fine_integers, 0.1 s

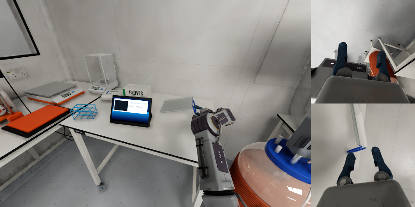R 73 -807 110, 49 -84 -23, 33 -7 94, 40. L 307 -51 194, 0 0 -100, 0 -100 0, 72. Base. Head -76 30. Camera 182 -88 552, 21 -84 -50, -97 -24 0
7275,-80658,11039,16765,6878,1962,4032,30725,-5114,19387,31415,1,-2,7200,0,0,0,-13269,5230

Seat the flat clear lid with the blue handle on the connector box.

8633,-82873,9427,16722,6841,1999,4032,30728,-5115,19366,31416,0,-2,7200,-26,5,1,-13258,5234
